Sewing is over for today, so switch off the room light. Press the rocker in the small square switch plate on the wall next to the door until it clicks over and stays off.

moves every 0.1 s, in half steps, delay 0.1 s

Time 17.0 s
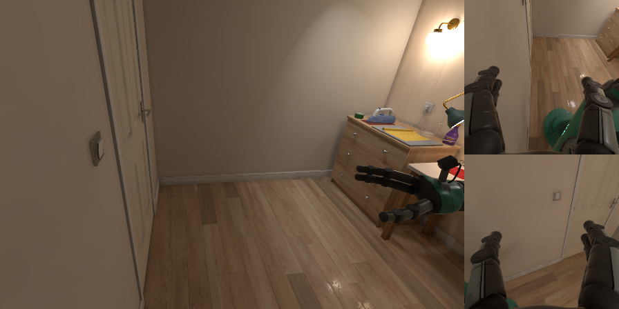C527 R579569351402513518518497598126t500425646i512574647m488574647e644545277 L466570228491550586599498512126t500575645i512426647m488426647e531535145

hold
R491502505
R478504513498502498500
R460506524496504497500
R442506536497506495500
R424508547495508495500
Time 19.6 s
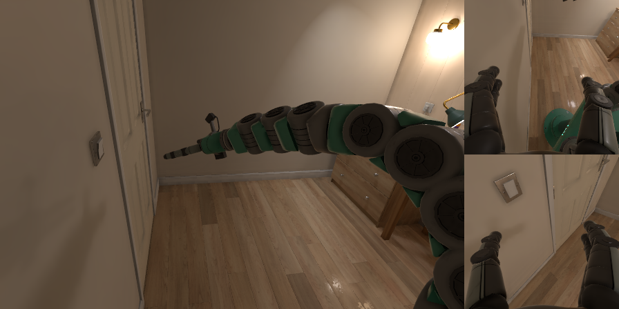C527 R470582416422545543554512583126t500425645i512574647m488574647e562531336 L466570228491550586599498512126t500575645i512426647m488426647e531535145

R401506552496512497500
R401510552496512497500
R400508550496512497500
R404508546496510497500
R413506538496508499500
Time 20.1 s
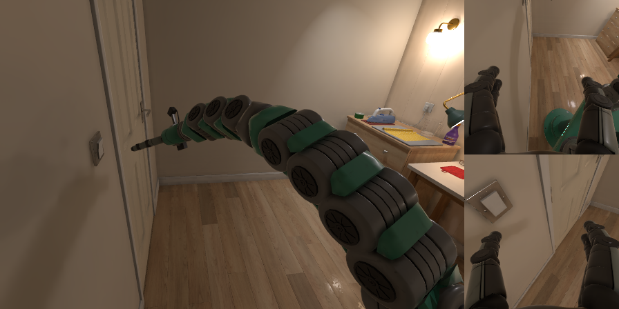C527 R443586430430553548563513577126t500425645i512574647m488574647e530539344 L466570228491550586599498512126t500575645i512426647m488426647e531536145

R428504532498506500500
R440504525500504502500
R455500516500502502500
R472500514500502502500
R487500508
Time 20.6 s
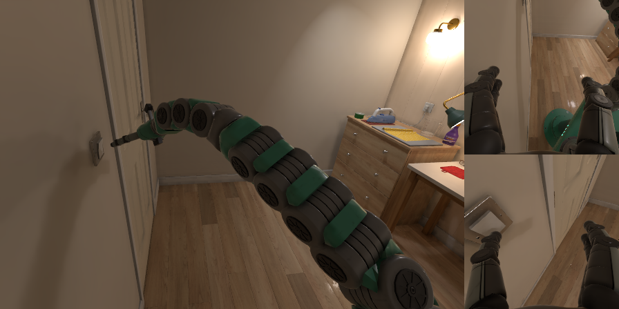C527 R427587437434556550567513573126t500425645i512574647m488574647e518553356 L466570228491550586599498512126t500575645i512426647m488426647e531536145

R493500503
R498500500500500502500
hold
hold
R498500500
R494500499
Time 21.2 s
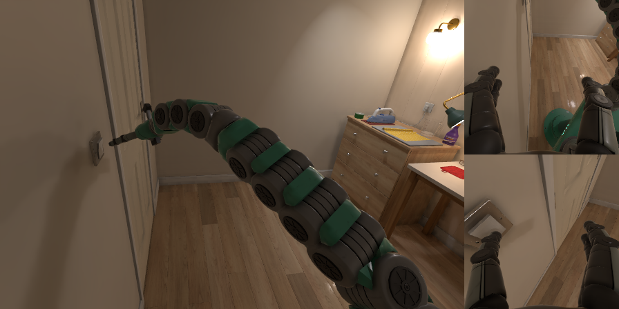C527 R426587438434556550567514573126t500425645i512574647m488574647e517555358 L466570228491550586599498512126t500575645i512426647m488426647e531535145

R490500499
R490500499
R490500499
R492500499
R492500499
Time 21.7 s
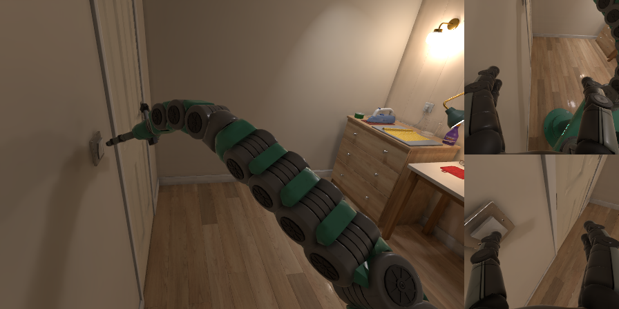C527 R424587437434556550567514573126t500425645i512574647m488574647e515556358 L466570228491550586599498512126t500575645i512426647m488426647e531535145

R490498499
R490498499
R490500499
R490500499
R490500499
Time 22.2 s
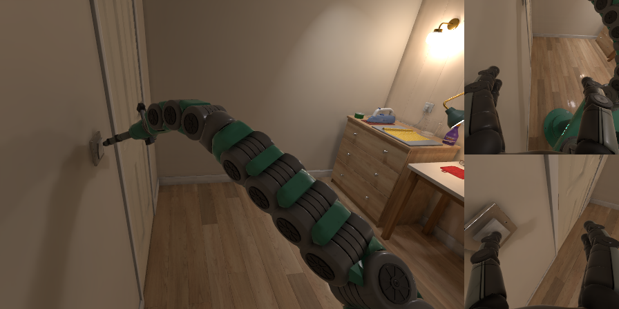C527 R422587437434556550567514573126t500425645i512574647m488574647e514557359 L466570228491550586599498512126t500575645i512426647m488426647e531535145

R490500499
R490500499
R490502499
R490502499
R502502500
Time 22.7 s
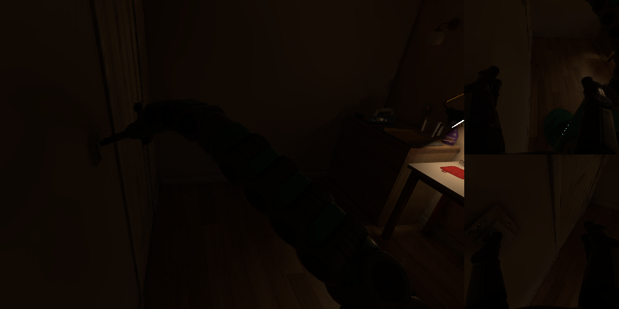C527 R419587437433555550566514573126t500426646i512574647m488574647e512559360 L466570228491550586599498512126t500575645i512426647m488426647e531535145

Rt500497499
L500500500
R498502500
hold
hold
R518502503
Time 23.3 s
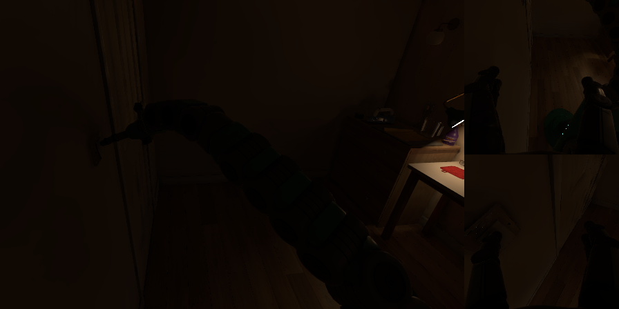C527 R420587436433555550566514573126t500426646i512574647m488574647e512559360 L466570228491550586599498512126t500575645i512426647m488426647e531535145

R540502504t500498499
R563500499t500499500
R578500490
R585498484t500501500
R587500473
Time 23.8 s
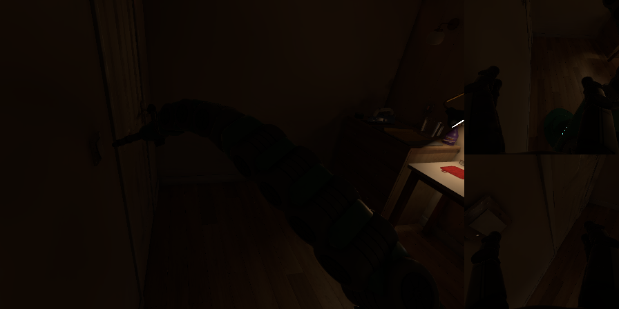C527 R432587436433555550567514573126t500424645i512574647m488574647e520550353 L466570228491550586599498512126t500575645i512426647m488426647e531535145

R584500468
R574500467
R559498468
R542500478
R522496487
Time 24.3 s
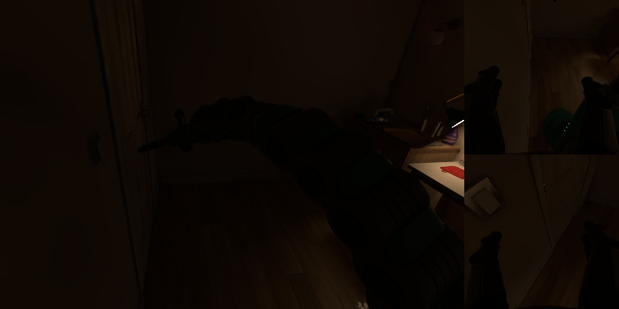C527 R453587428433555550567514573126t500425645i512574647m488574647e532537340 L466570228491550586599498511126t500575645i512426647m488426647e531535145

R511500496
hold
R500502500
hold
hold
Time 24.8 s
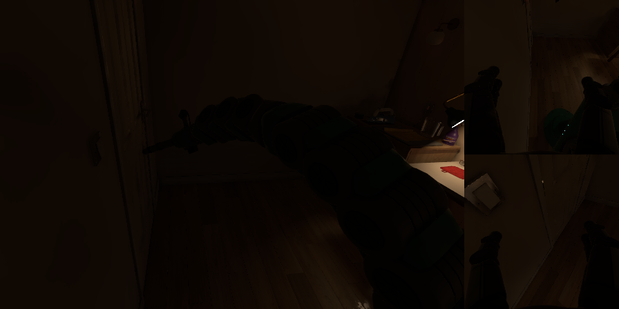C527 R456587427434555550567514573126t500425645i512574647m488574647e534536338 L466570228491550586599498512126t500575645i512426647m488426647e531535145

hold
hold
hold
hold
hold
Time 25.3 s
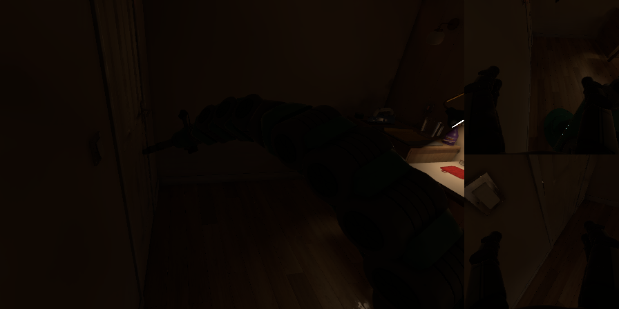C527 R456587427434556550567514573126t500425645i512574647m488574647e534536338 L466570228491550586599498512126t500575645i512426647m488426647e531535145

hold
hold
hold
hold
hold
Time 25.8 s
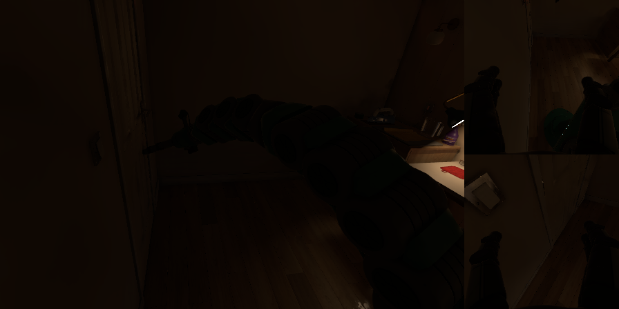C527 R456587427434556550567514573126t500425645i512574647m488574647e534536338 L466570228491550586599498512126t500575645i512426647m488426647e531535145

done
